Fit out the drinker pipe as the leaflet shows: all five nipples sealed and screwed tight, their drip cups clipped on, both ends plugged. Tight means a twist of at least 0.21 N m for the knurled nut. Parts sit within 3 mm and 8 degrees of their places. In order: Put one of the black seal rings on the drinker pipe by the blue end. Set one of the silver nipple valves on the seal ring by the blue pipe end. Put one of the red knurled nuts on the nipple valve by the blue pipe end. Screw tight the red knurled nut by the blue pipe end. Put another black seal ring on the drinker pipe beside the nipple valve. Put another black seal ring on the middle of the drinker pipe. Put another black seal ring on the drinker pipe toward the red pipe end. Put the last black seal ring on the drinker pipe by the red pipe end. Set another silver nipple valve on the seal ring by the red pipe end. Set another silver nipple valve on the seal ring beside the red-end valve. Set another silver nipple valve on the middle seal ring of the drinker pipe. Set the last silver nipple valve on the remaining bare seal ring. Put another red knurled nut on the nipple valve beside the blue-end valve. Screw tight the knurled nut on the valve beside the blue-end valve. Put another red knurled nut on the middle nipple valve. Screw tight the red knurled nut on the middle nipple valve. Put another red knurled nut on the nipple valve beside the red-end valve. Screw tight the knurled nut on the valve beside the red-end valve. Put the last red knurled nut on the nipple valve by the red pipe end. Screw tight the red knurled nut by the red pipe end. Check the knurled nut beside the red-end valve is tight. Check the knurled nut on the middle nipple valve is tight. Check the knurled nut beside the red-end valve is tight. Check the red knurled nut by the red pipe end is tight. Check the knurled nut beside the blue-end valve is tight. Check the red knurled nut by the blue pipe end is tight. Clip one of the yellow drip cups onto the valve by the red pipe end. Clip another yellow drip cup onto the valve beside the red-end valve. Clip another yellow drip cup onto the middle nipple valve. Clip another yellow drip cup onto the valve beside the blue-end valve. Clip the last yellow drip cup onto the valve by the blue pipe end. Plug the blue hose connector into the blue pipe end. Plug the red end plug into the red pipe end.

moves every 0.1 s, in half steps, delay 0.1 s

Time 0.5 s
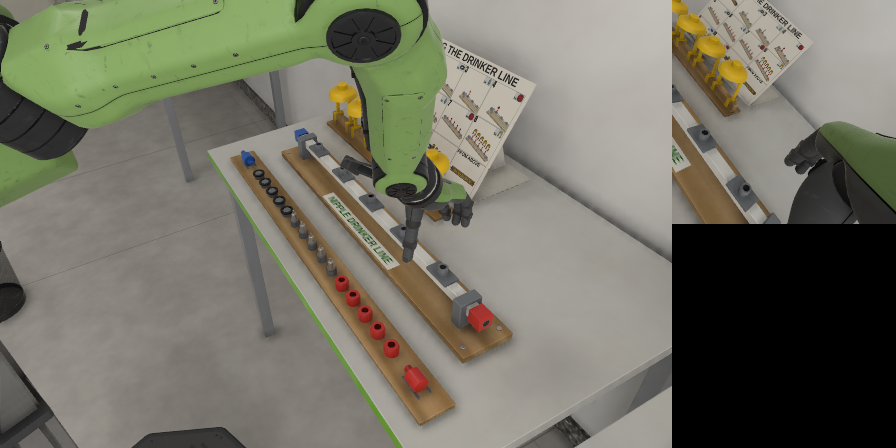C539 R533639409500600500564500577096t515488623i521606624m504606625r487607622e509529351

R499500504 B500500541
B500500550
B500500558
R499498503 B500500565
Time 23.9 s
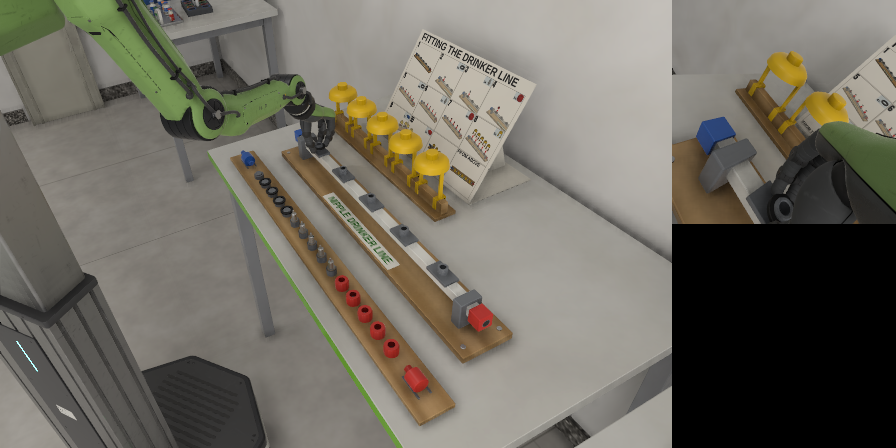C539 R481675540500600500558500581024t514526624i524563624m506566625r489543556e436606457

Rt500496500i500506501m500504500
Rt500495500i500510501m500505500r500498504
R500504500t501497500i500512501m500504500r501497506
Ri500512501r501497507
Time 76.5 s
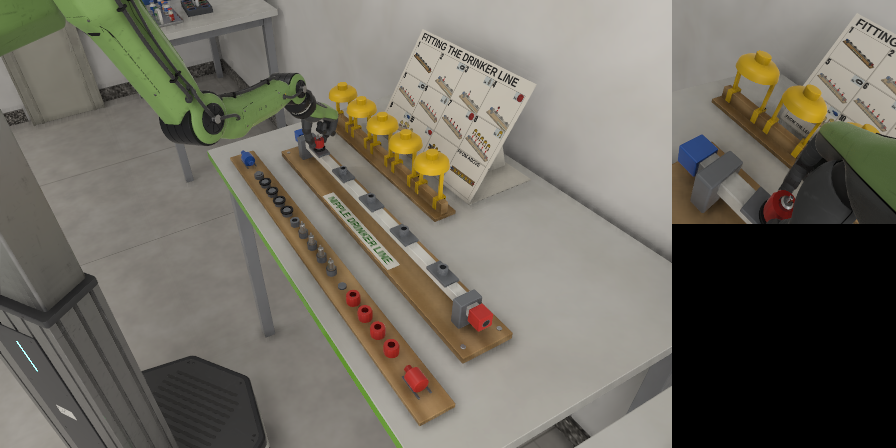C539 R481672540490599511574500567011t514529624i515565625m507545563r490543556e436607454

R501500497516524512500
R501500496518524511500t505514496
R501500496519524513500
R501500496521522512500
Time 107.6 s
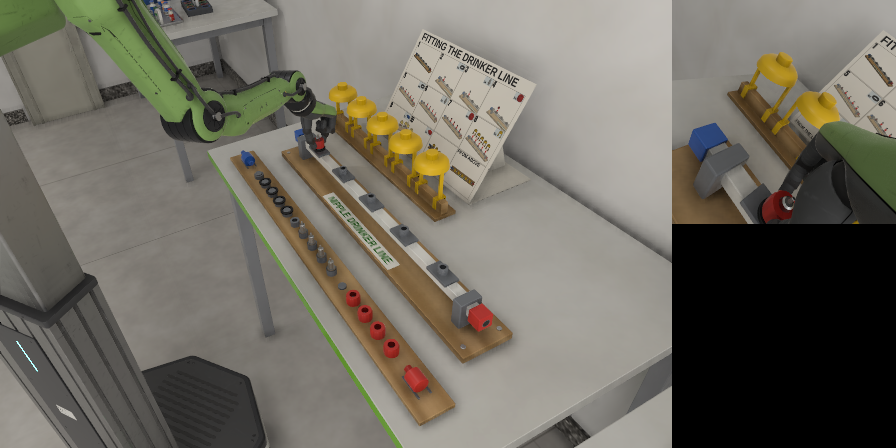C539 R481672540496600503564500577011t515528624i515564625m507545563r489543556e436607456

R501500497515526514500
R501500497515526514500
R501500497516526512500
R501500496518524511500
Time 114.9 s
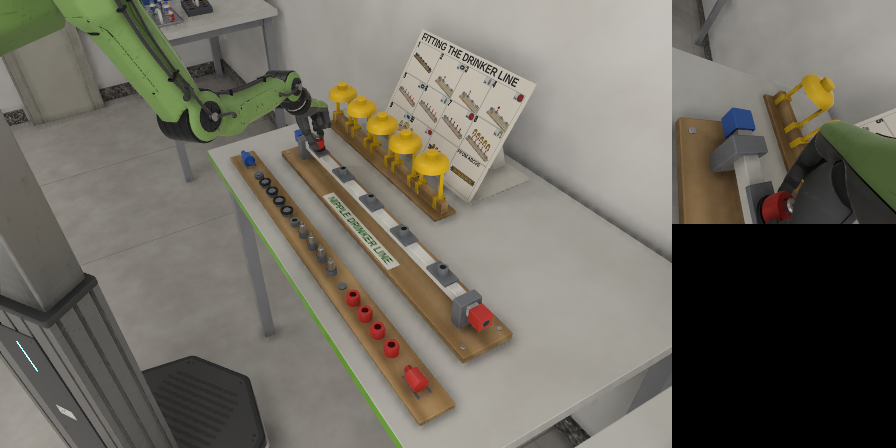C539 R481672540518598493533500594012t515527624i515565625m507544565r490541557e435607457

R503500497507528517500
R501500497509526516500m500501499r500501499
R501500497509526516500
R501500497509526516500
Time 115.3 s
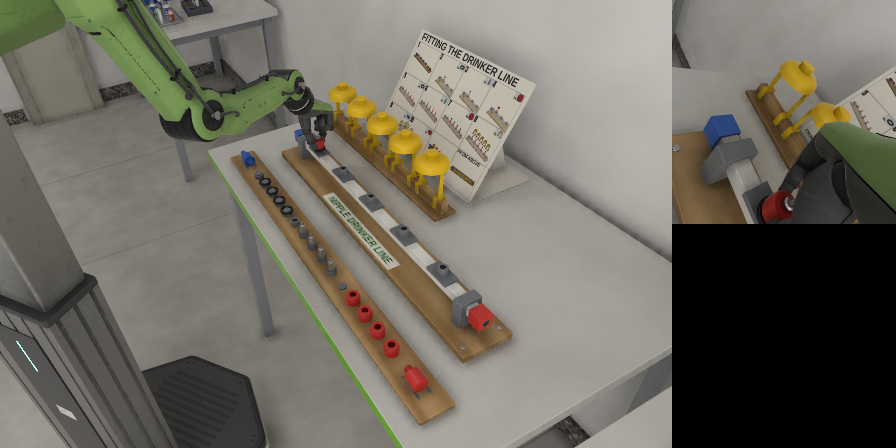C539 R481672540506600497551500586012t515528624i515565625m507544563r490543556e436606456

R501500497511526515500
R501500497513526515500
R503500497513526515500
R503500497513526515500
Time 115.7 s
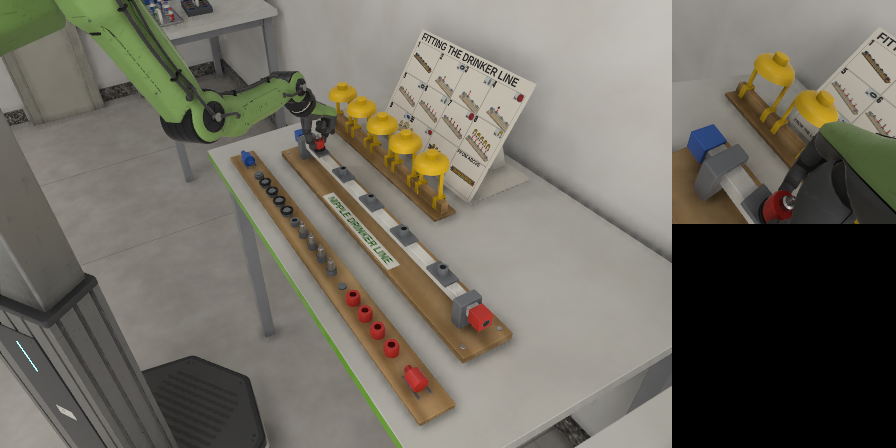C539 R481673540495600504566500575012t515528624i515565625m507545562r490543555e436607455

R501500497514526512500
R501500497517526514500
R501500497517524514500
R501500497516524512500
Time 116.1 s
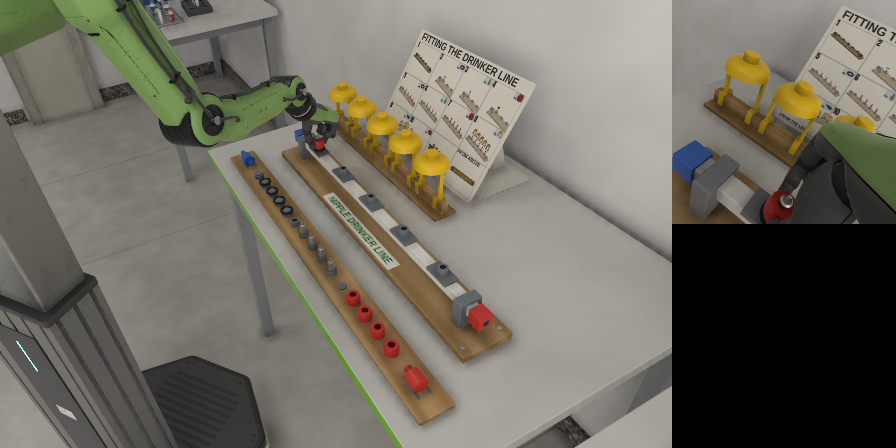C539 R481673540487598516579500561012t515528624i515565625m507545562r490543555e436607453

R501500496518522511500
R501500496520522511500
R501500496520522511500
R501500497520518511500
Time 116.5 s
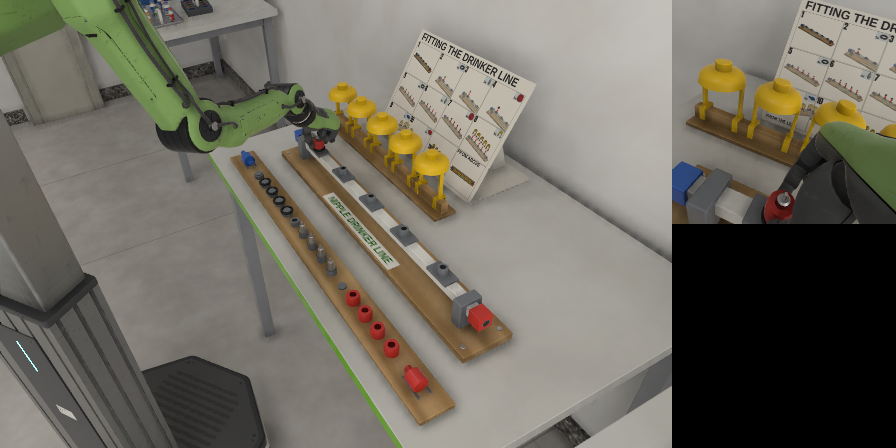C539 R481673540483593531588500548012t515528624i515565625m507545562r490543555e436608449

R501500497517514507500
Rt503514496
hold
hold
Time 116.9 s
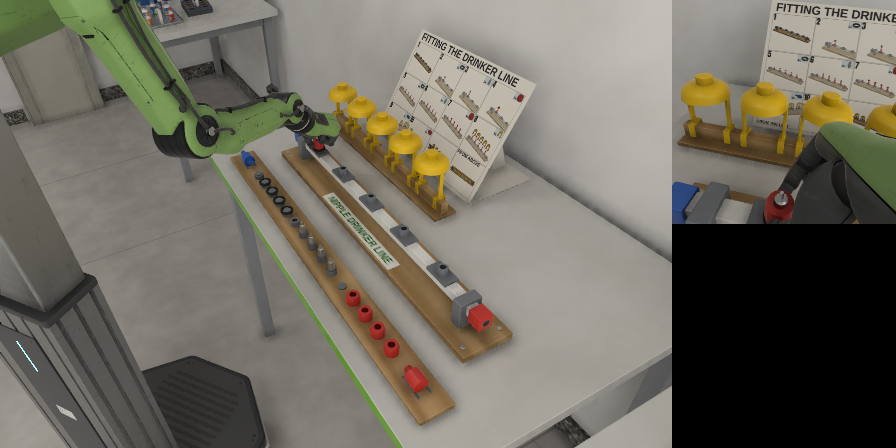C539 R481673540482588543592500539012t514528624i515565625m507545562r490543555e435609446

hold
Rt503510497i501491497
Rt501504499i500497499
Rt500499500i500501500
Rt500498500i500502500
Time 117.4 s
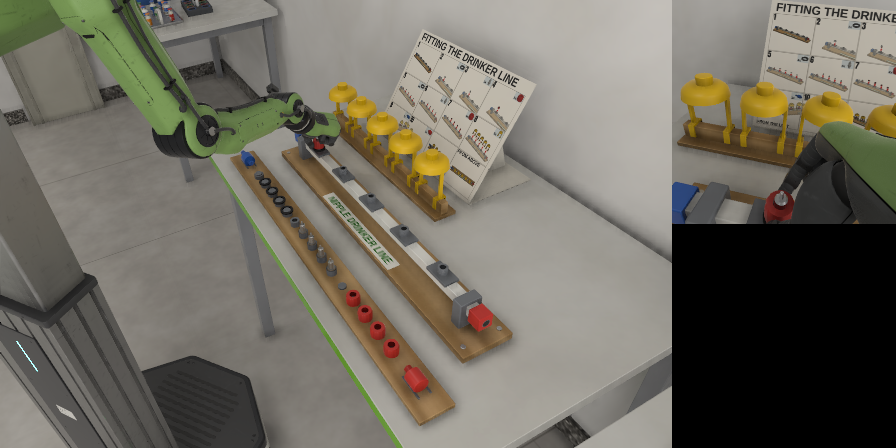C539 R481673540482588543592500539013t515527624i515565625m507545562r490543555e435609447

Rt500497500i500503500
Rt500497500i500504500
hold
Ri500502500m500499505r500498504
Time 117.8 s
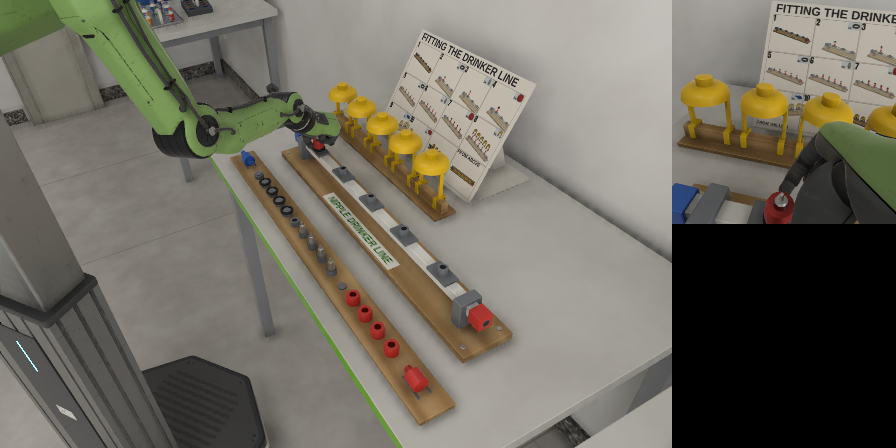C539 R481672540482588543592500539019t514523624i515569625m507545562r490543555e435609447

Rt501500500i500501500m500499506r500499505
R498500501492494496500m500501507r500500506
R499500503483486493500m500500506r500499506
R498498507477478488500m500500505
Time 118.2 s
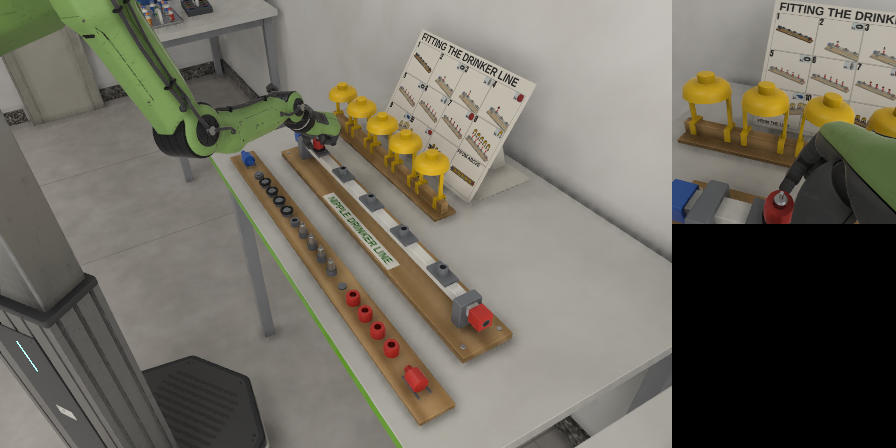C539 R481673540482590539591500542020t515523624i515571625m507544569r490542561e435609447

R498498507475476487500m499500502r500499503
R497498505477474486500m499500502r500499502
R497498505479474486500
R497500503481472485500
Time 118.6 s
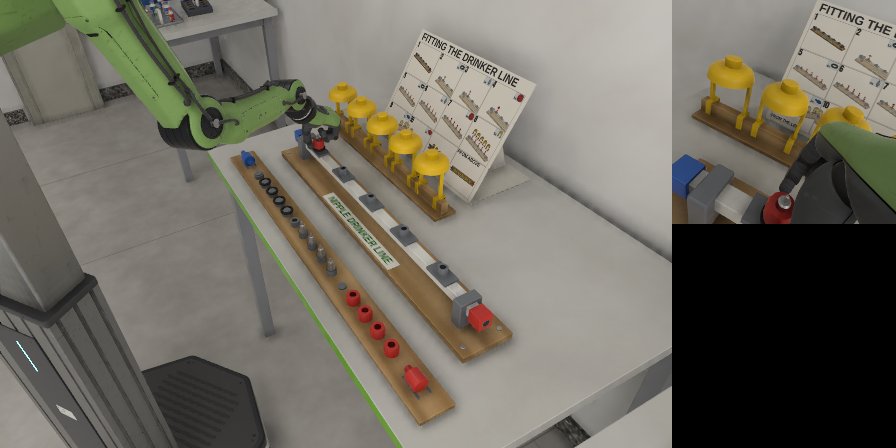C539 R481673540485597521582500557019t515523624i515571625m506544573r490540566e436608451

R497498505481472485500
R497500503483472484500
R497500503485470484500
R496500501486470483500
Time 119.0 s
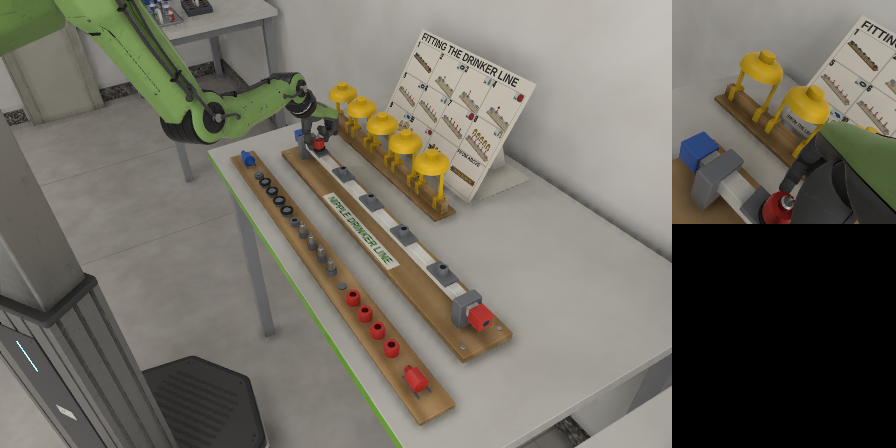C539 R481673540493600506569500572019t515523624i515571625m506544574r490540566e437607455

R497500503486470483500
R497500503488470483500
R497500503488470483500
R494500502490470482500
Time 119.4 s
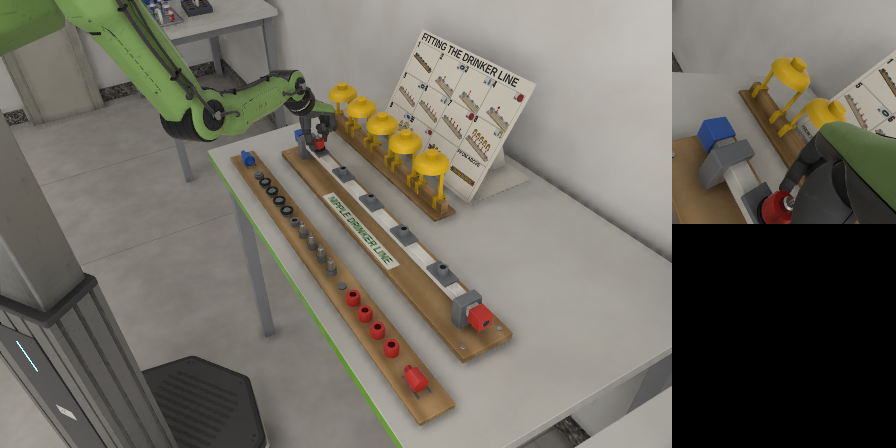C539 R481673540505600497552500586019t515523624i515571625m506544574r490540566e436606457

R494500502490470482500
R494500500492470481500
R496500499494470481500
R495502497494470479500
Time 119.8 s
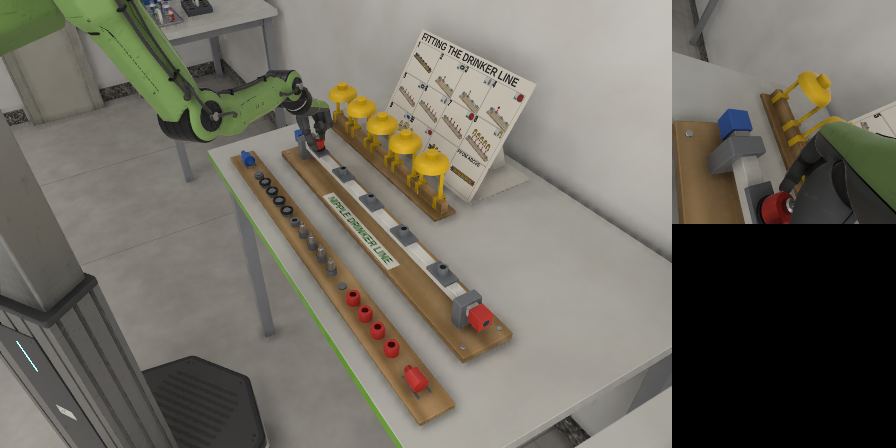C539 R481672540519598493532500595019t515523624i515571625m506544574r490540566e435607457

R496502499494470479500
R496502499495472478500
R496500499497472478500
R495502497499472477500
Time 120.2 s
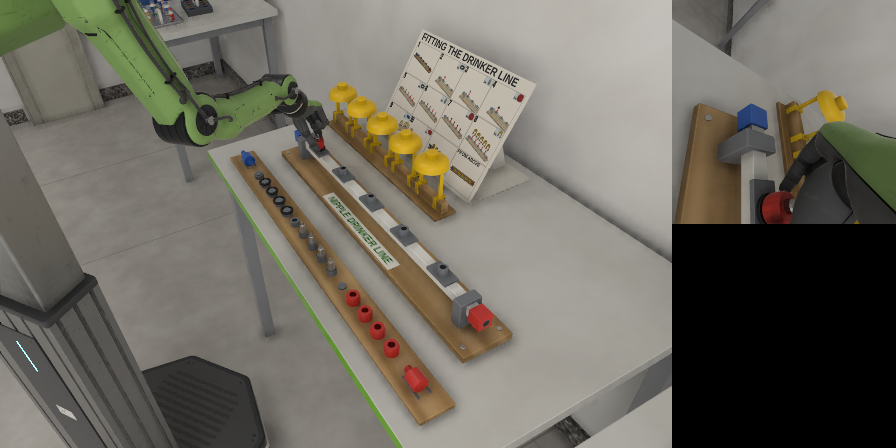C539 R481673540535594495512501599019t515523624i515571625m506544574r490540566e433608455

R493502498501474477500
R496502499501476477500
R496502499500480479500
R498502501500488487500
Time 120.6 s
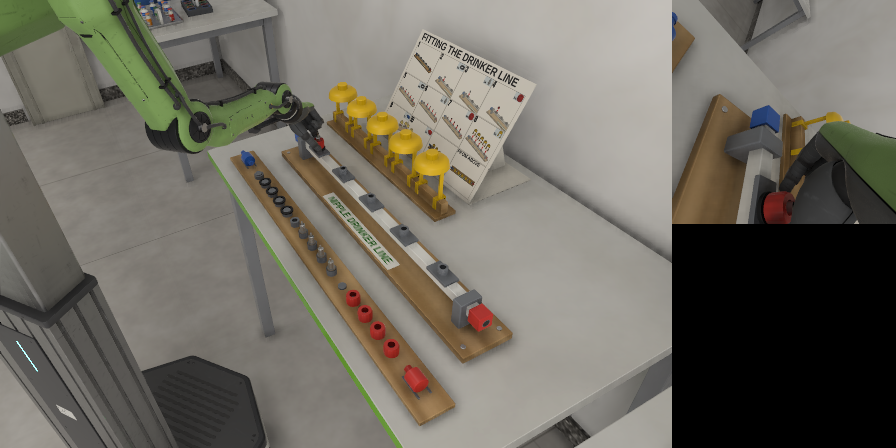C539 R481672540550586503493500600019t515523624i515571625m506544574r490540566e430609452

hold
R500500500
hold
Rt500504500i500496500
Ri500495500
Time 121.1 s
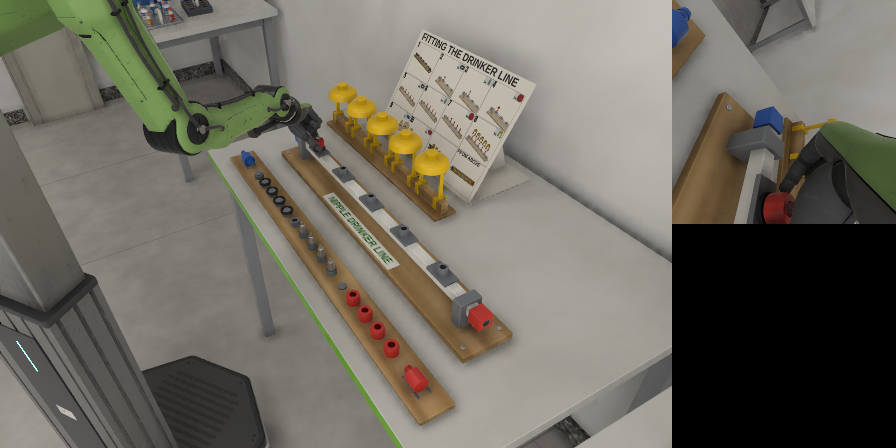C539 R481673540553585505490500599019t515523624i515571625m506544574r490540566e430609451

Rt500504500
Rt500504500i500495500
Rt500499500i500495500
R500498500500506506500t500503499i500496499
R503498501498514515500t501509498i501492497m500500498r500501498
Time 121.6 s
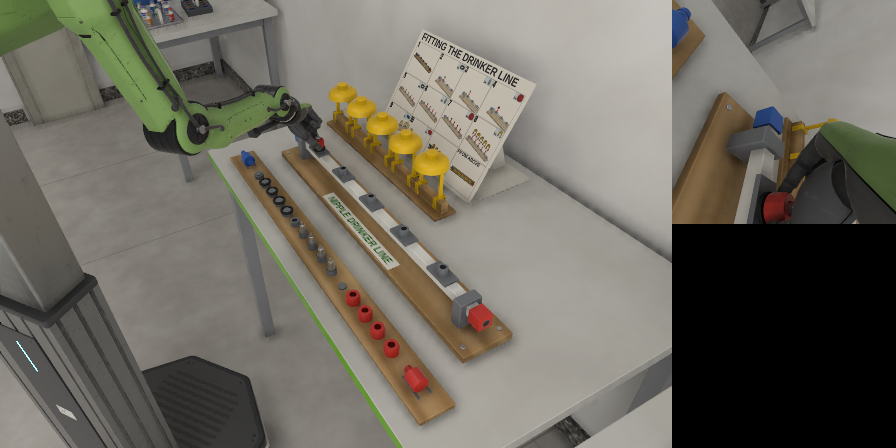C539 R481673540553585505490500599014t515526624i515566626m506544574r490540566e430609451

R504498501500520519500t501514496i502486495m501500497r500500497
R504498501500522521500r500500497
R504498501500524521500t501513497m500500497r500500497
R504498501500524521500m500500497r500500497
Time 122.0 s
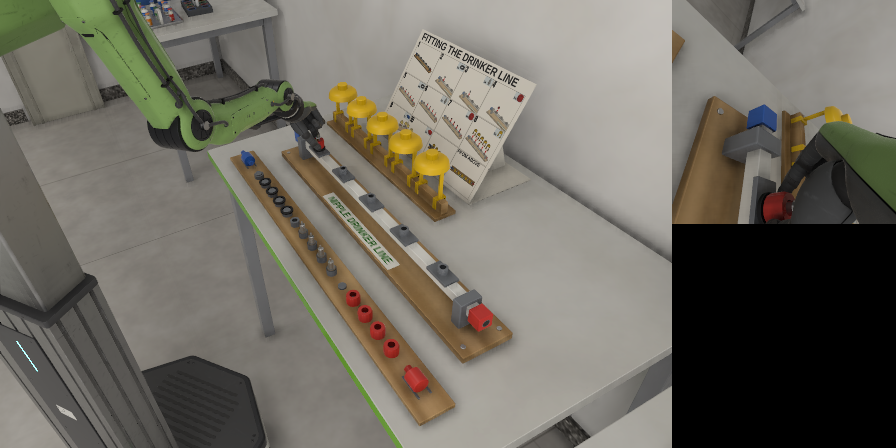C539 R481673540543590499502500600011t515528624i516565625m507544571r490540563e431608453

R504496501502524520500m500500497r500500497
R504498501504526520500m500500497r500500497
R504498501504526520500
R504498499506526519500m500500497r500501498
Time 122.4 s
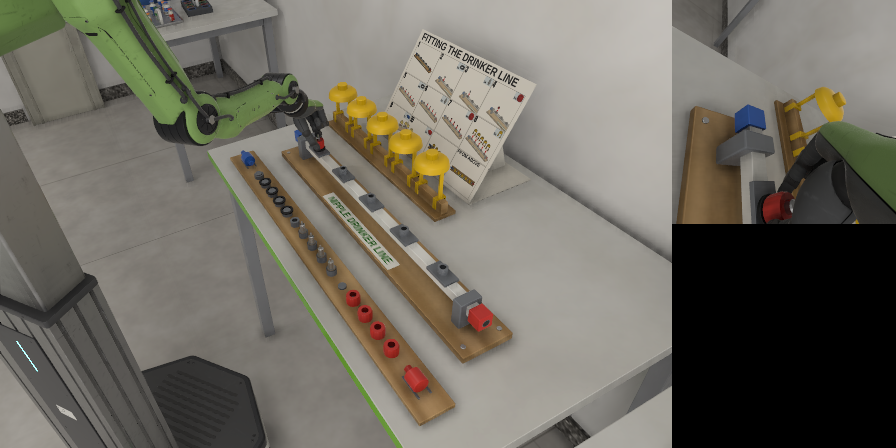C539 R481673540528596494520500598011t514528624i516565625m507544568r490540559e433607456

R504498499505526517500
R504498499505526517500t503513497m500500497r500501498
R504500499507526517500
R503500497509528516500
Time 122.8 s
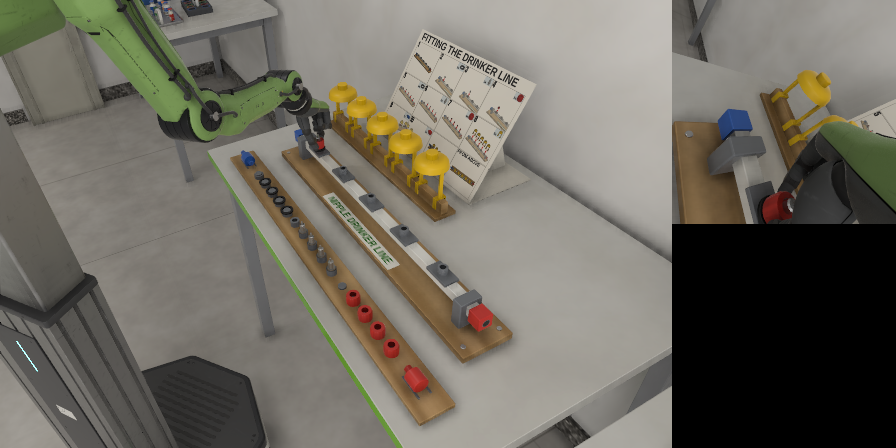C539 R481673540515599493538501593011t514528624i516564625m507544564r490541557e435607457

R503500497509528516500m500501499r500502499
R502500499509528516500
R502500499509526516500
R503500497510526514500
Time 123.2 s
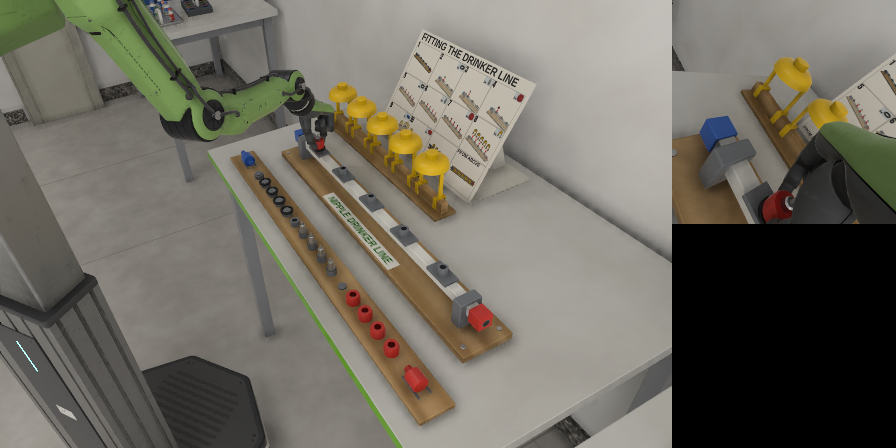C539 R481673540502600498555500584011t514528624i516565625m507545563r490543556e436606457

R503500497512526513500
R503500497512526513500
R503500497515526514500
R503500497515526514500
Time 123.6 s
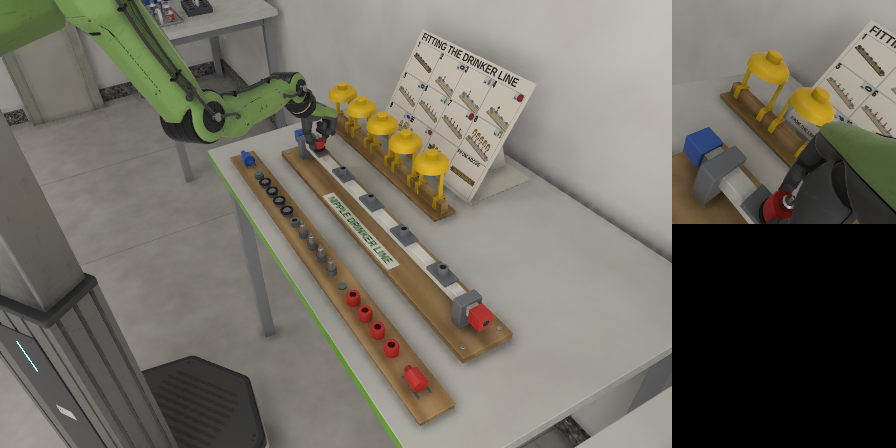C539 R481673540493600507569500572011t515528624i516565625m507545563r490543555e436607455

R503500497517526514500
R503500497516524512500
R501500497518524511500t504513496i501488497
R501500496519524513500
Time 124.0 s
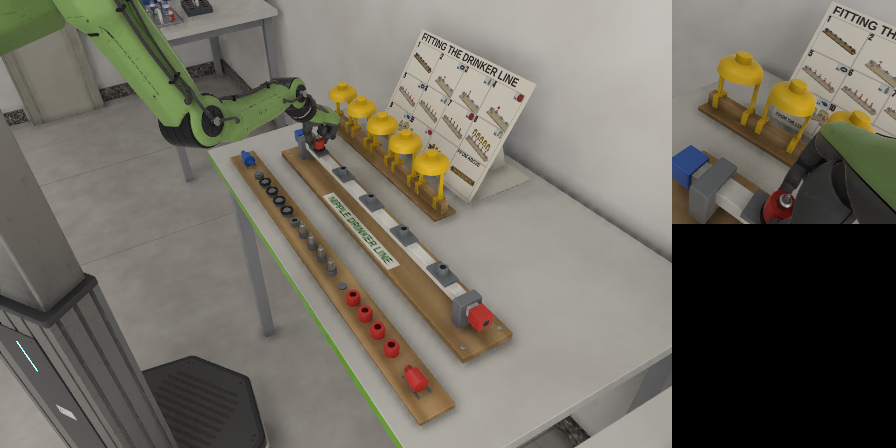C539 R481673540486597520581500558011t515528624i516564625m507545563r490543555e436607452

R501500496521522512500
R501500496520520511500
R501500496519518509500
R501500497517514507500
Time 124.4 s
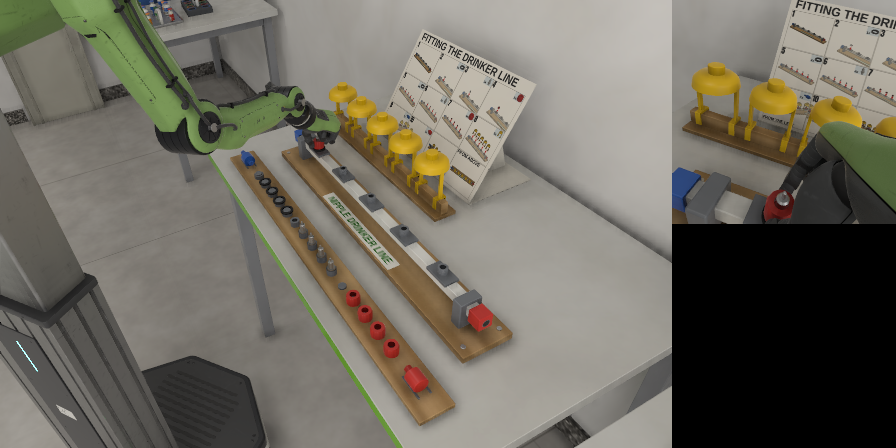C539 R481673540482592535589500545011t516528624i515565625m507545563r490543555e435608448

hold
hold
hold
hold
Rt501510498i501491498
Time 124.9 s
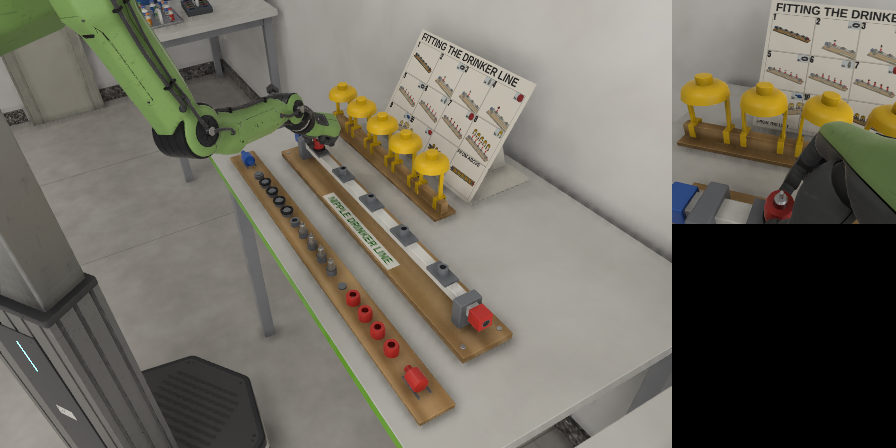C539 R481673540482588543592500539012t515528624i515564625m507545563r490543555e435609446

Rt500504499i500497499
Rt500499500i500501500
Rt500498500i500502500
Rt501497500i500503500
Rt501497500i500504500
Ri500503500
Rt500499500i500502500m500499505r500498504
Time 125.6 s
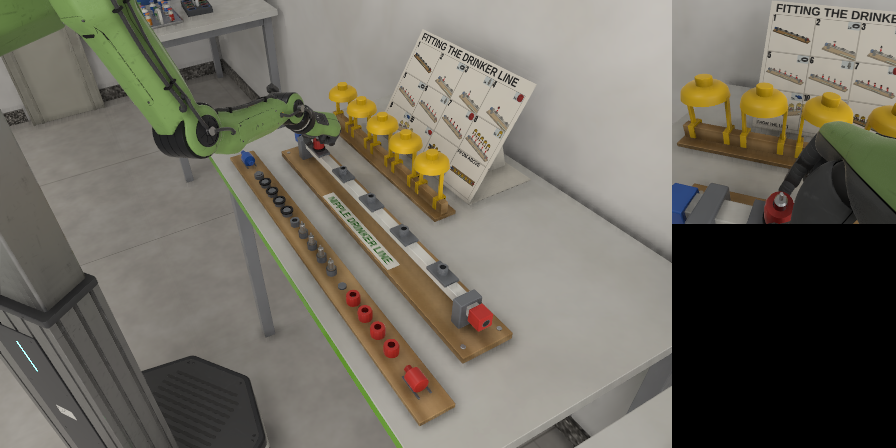C539 R482673540482588543592500539017t516524624i515568625m507545563r490543555e435609447

Rt499500500i500501500m500498507r500499505
R498500501491494497500t499500500i500501500m500498507r500499505
R497500503483486493500m500500506r500499505
R498498507477478488500r500499505
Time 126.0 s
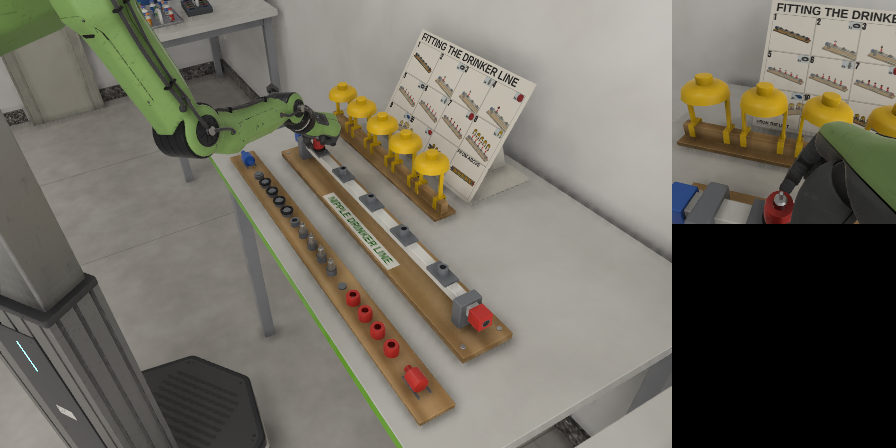C539 R481673539482589541591500540018t515523624i515570625m507543569r490542560e435609447

R497500505475476487500m500500502r500499504
R497498505477474486500m500500502
R497498505479474486500
R497498505481472485500
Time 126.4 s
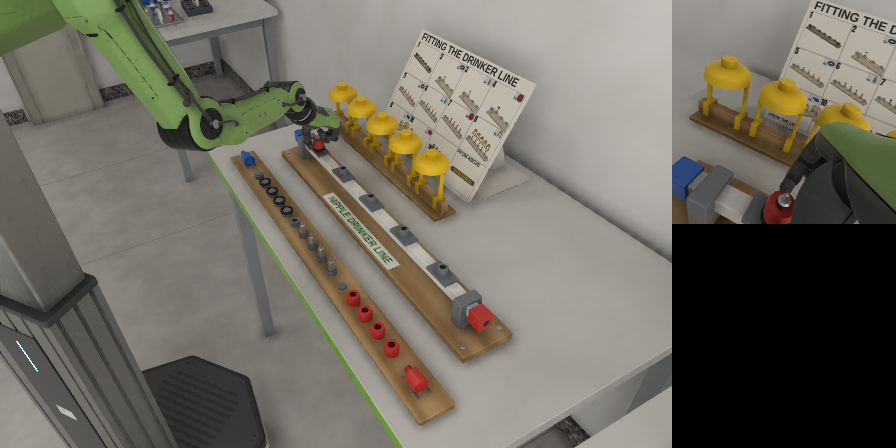C539 R481673540485596523584500555019t515523624i515571625m507543573r490541565e436608451

R497498505481472485500
R497500503483472484500
R497498503485470484500
R497498503486470483500
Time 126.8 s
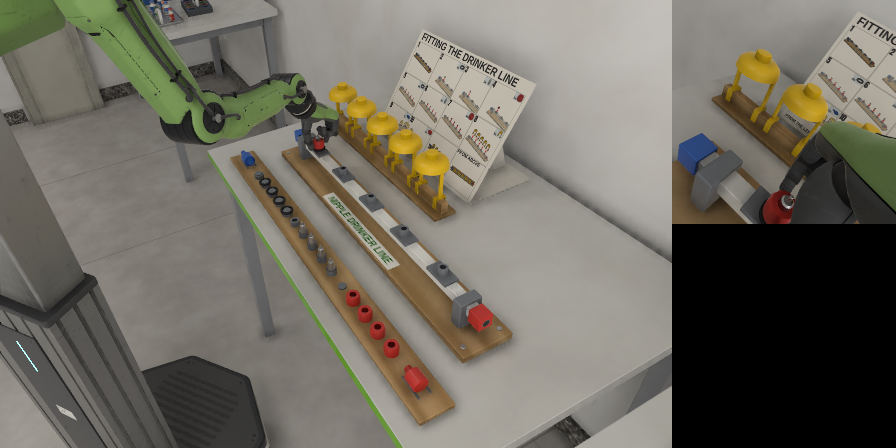C539 R481673540492599508571500571019t515523624i515571625m507543574r490541566e437607455

R497500503486470483500
R497502503488470483500
R495500504488470483500
R494500502490470482500
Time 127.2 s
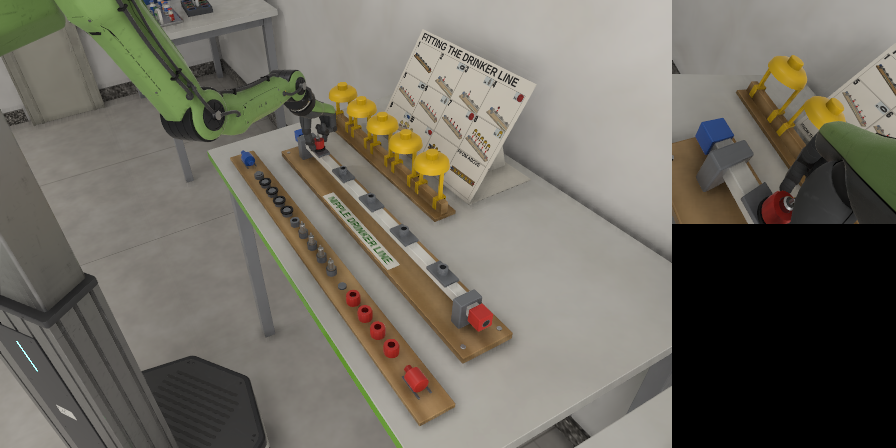C539 R481673540503600498554500584019t515523624i515571625m507543574r490541566e436606457

R494500502492470481500
R496500499492470481500
R496500499492470481500
R496502499494470479500
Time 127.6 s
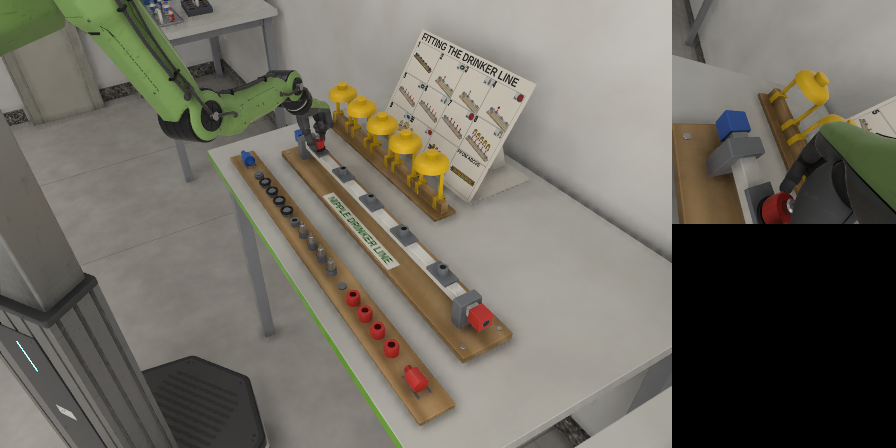C539 R481672540517598493534500594019t515523624i515571625m507543574r490541566e435607457

R496502499495470478500
R496500499495472478500
R495500497497472478500
R495502497499472477500
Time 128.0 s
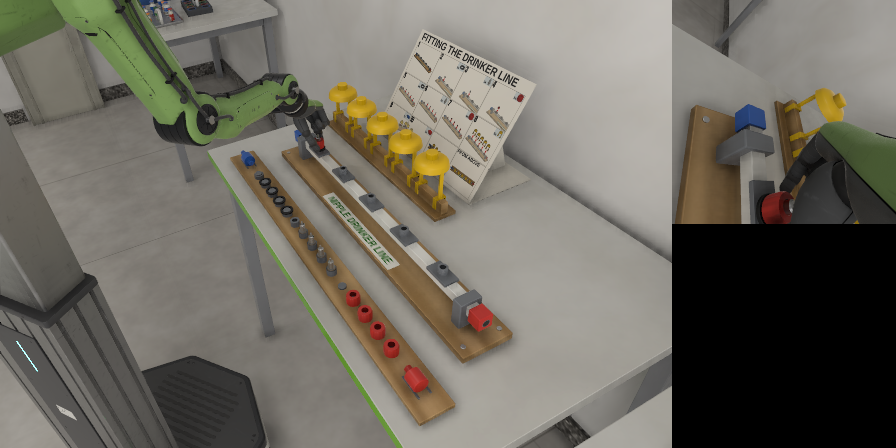C539 R481672540533594495514501599019t515523624i515571625m507543574r490541566e433608455

R495504497499474475500
R496502499501476477500
R495502497500480481500
R497502499500488487500
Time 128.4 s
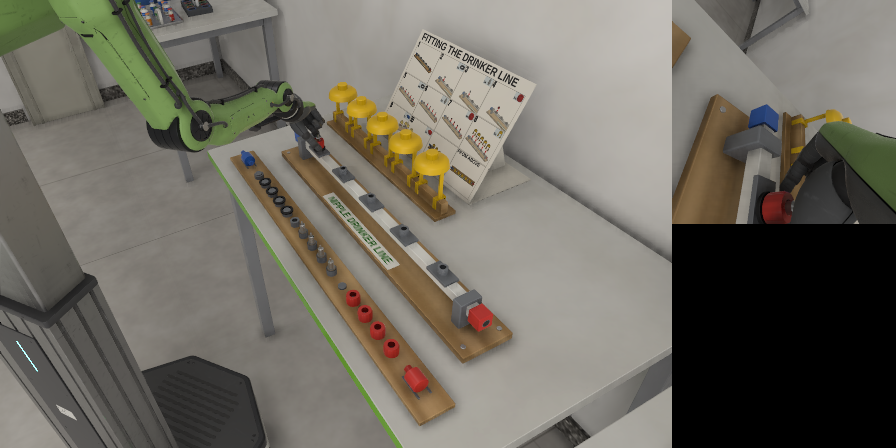C539 R481673540549587502495500600019t515523624i515571625m507543574r490541566e431609452

hold
hold
hold
Rt500505500i500496500
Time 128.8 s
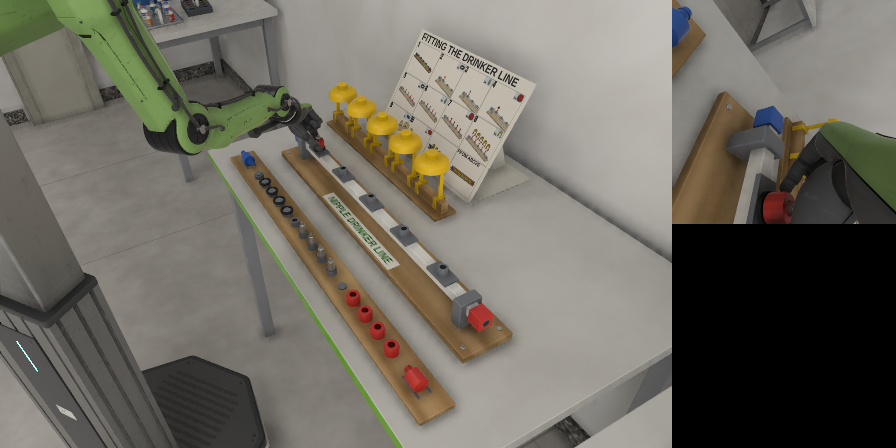C539 R481673540553584505490501599019t515523624i515571625m507543574r490541566e430609451

hold
Ri500495500
Rt500499500i500495500
Rt500502500i500498500
Rt501508498i501493498m500501499r500500499
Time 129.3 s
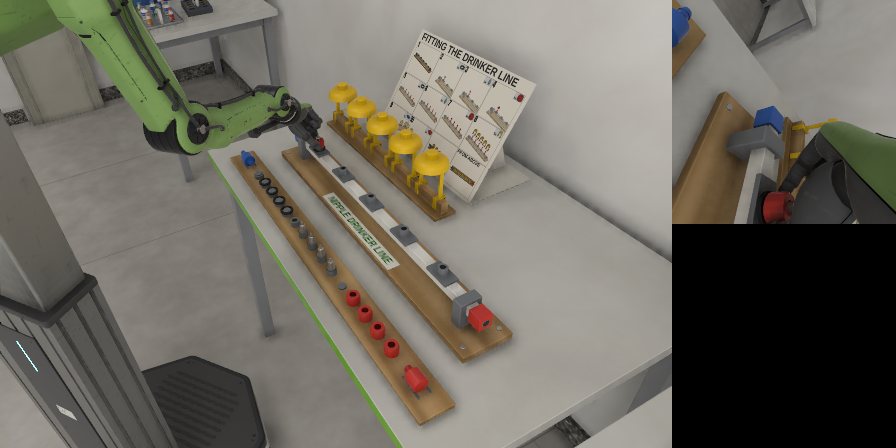C539 R481673540553584505490501599014t515526624i515567626m507543574r490541566e430609451

Rt501513497i502488497m500500497r500500497
Rt501514496i502487496m500500497
R500500500499504504500t501515496i502486496m500500497r500500497
R500498500499510511500m500500497r500500497
R503498501499516517500m500500497
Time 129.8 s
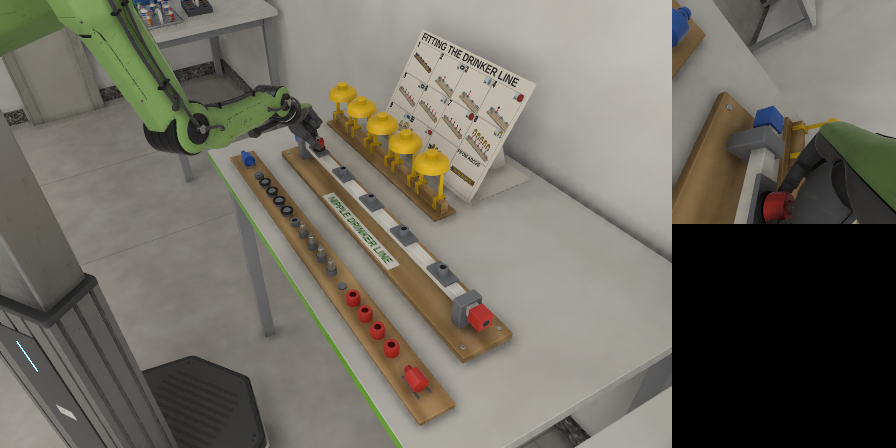C539 R481673540552585504491501600011t515528624i515565625m507543571r490541562e430609451

R503498501500522521500m500500497r500500497
R503498501500524521500
R503500501500524521500t503514496m500500497r500501497
R504500501502524520500
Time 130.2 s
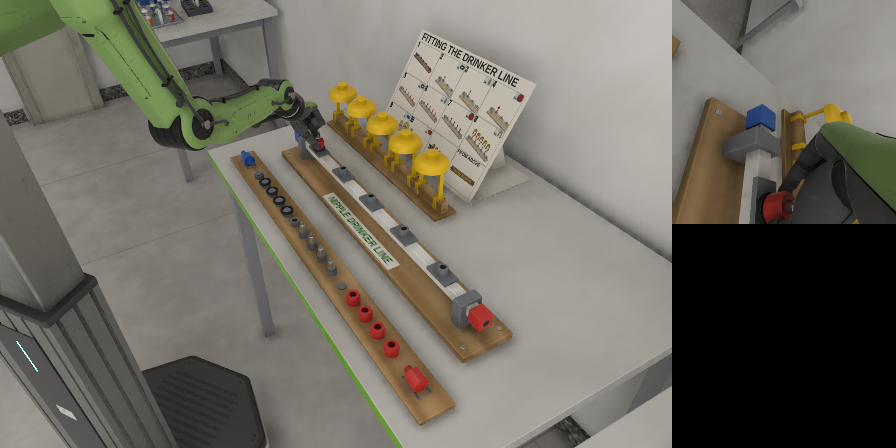C539 R481673540541591498504500600011t514528624i515565625m507544567r490541559e432608454

R504498501502526520500m500500497r500501498
R503500501504526520500
R503500501504526520500
R502498499505526517500m500501499r500501499
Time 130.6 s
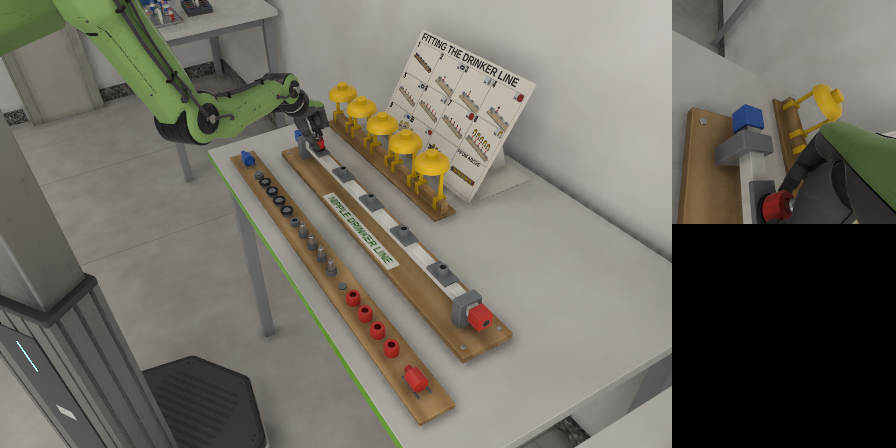C539 R481673540527596494522500598011t515528624i515565625m507544564r490542556e434607456

R504498499505526517500
R504498499507526517500
R504498499507528517500
R502500499507528517500
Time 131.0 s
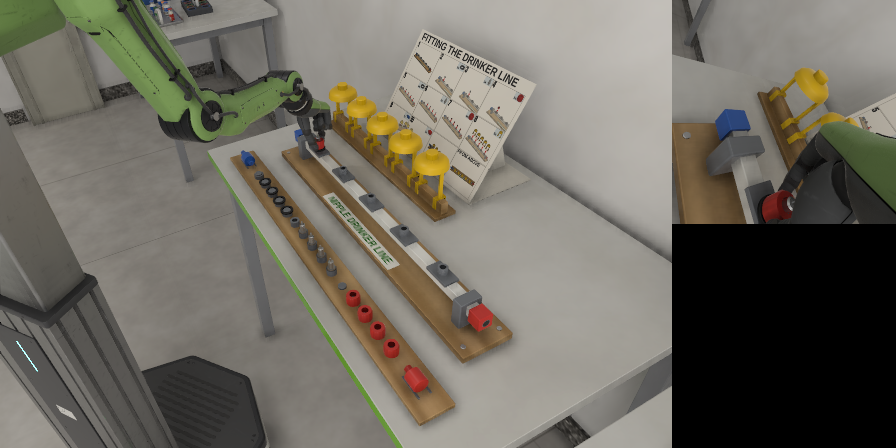C539 R481673540513599494540500592012t515528624i515565625m507544563r490543555e435607457

R502500499509526516500
R502498499511526515500
R502498499511526515500
R502500499511526515500
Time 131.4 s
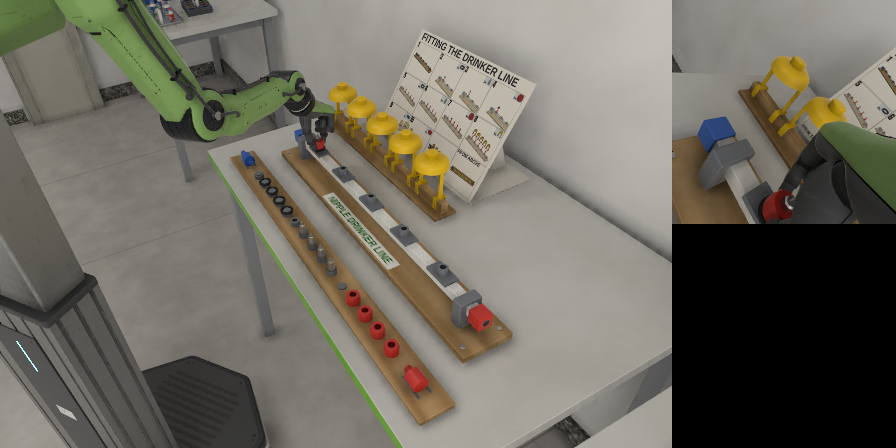C539 R481673540501600499557500582012t515528624i515565625m507545563r490543555e436606456

R502498499512526513500
R501498497512526513500
R501498497515526514500
R501500497515526514500
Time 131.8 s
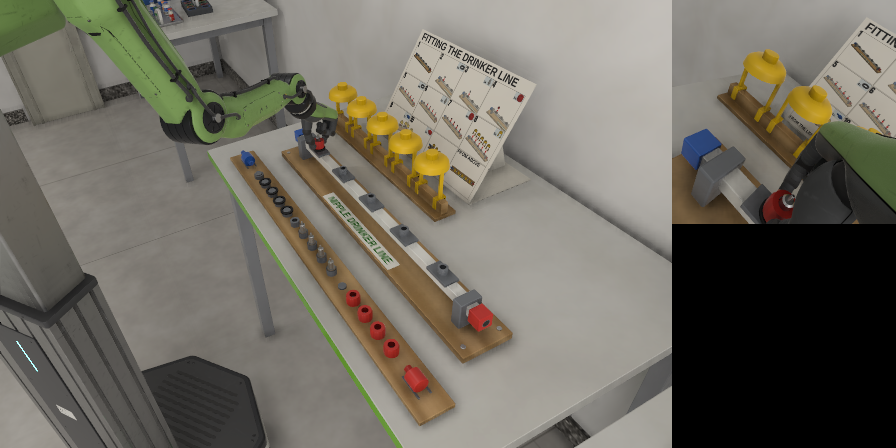C539 R481673540492599508571500570011t515528624i515565625m507545563r490543555e436607455

R501500497517526514500
R501500497516524512500
R501500497518524511500
R501500497520522511500
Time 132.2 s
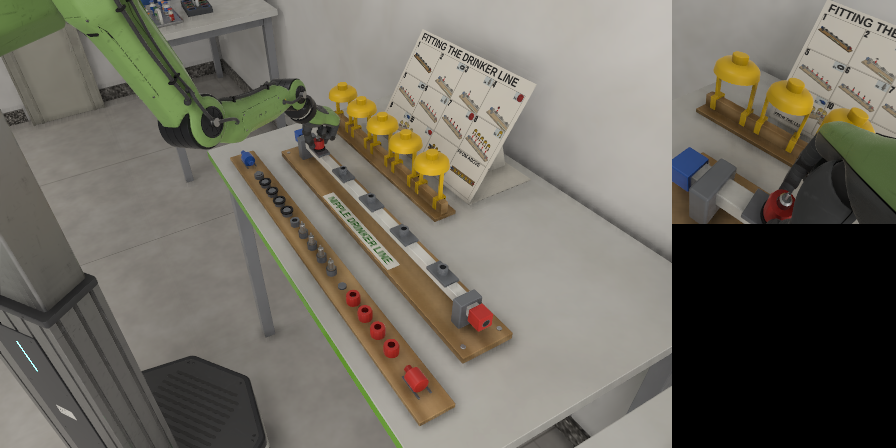C539 R481673540485597521583500556011t515528624i515565625m507544563r490543555e436608452

R501500496521522512500
R501500496520520511500
R501500497518516509500
R499498498512510505500
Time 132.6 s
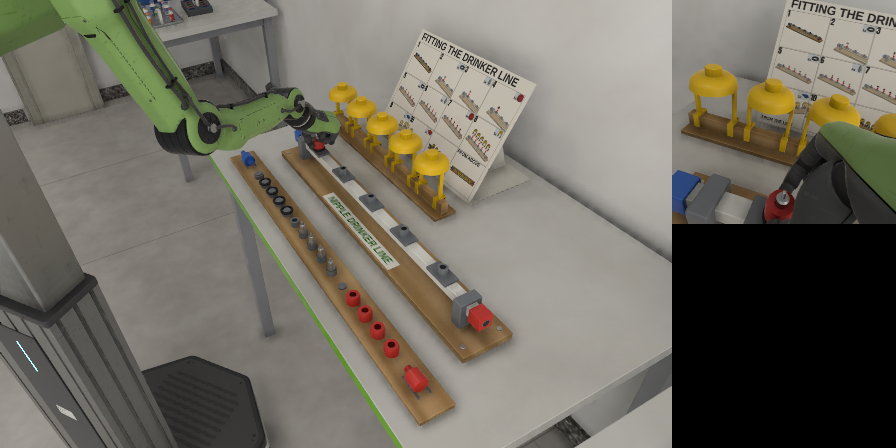C539 R481673540482591537590500543012t515528624i515565625m507545563r490543555e435608448

R500498500507504502500
hold
hold
Rt503511497i501490497
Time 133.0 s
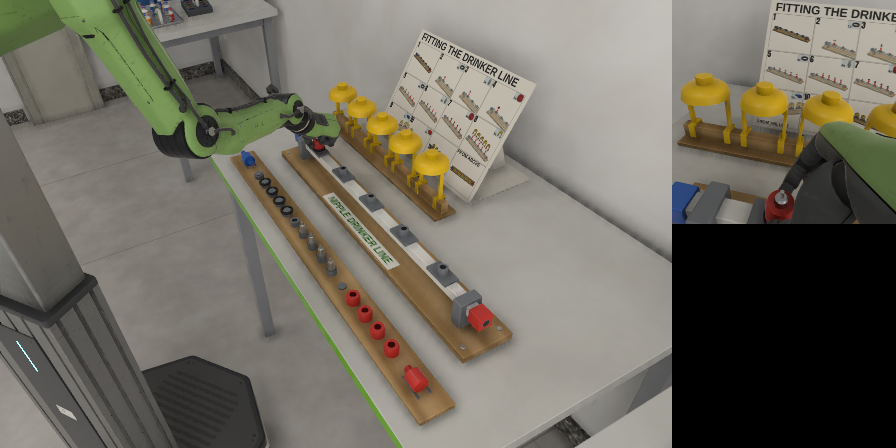C539 R481673540482588543592500539011t514528624i515565625m507544563r490543555e435609446

Rt501504499i500497499
Rt500499500i500501500
Rt500498500i500502500
Rt500497500i500503500
Ri500503500
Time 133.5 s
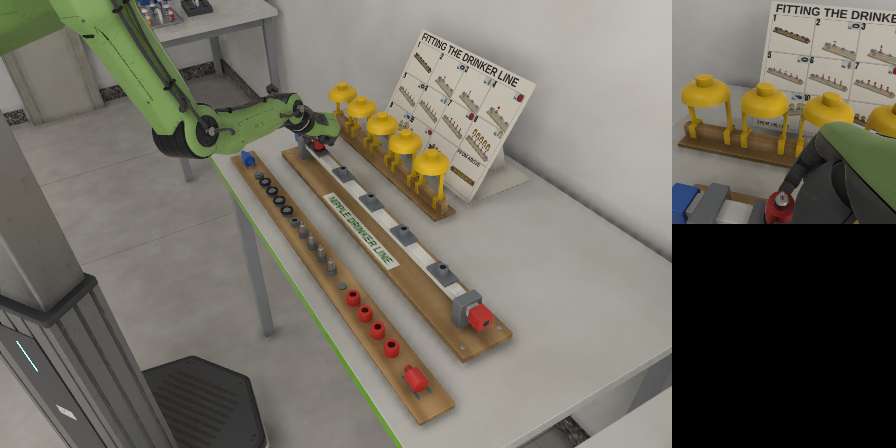C539 R481673540482588543592500539015t514526624i515567625m507545563r490543555e435609446

hold
Rt501499500i500502500m500499505r500498504
R499502498498500501500t501499500m500498507r500499505
R498500501491492497500m499499508r500500507
